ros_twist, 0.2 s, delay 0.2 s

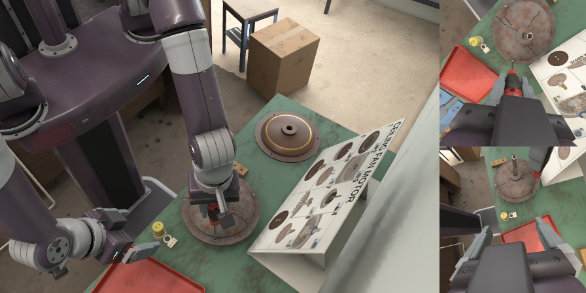R 369 -183 206, 4 58 -82, 100 -7 0, 94. L 463 -43 207, 0 0 -100, 73 68 0, 33. Base. Camera 676 -288 865, -38 47 -80, 78 63 0

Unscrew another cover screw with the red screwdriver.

right_twist: {linear: {x: 0.000, y: 0.000, z: 0.000}, angular: {x: 0.00, y: 0.00, z: 0.00}}
right_gripper: {position: 0.094}
left_twist: {linear: {x: 0.008, y: 0.000, z: -0.001}, angular: {x: -0.01, y: 0.00, z: -1.42}}
left_gripper: {position: 0.023}
cmd_vel: {linear: {x: 0.000, y: 0.000}, angular: {z: 0.00}}
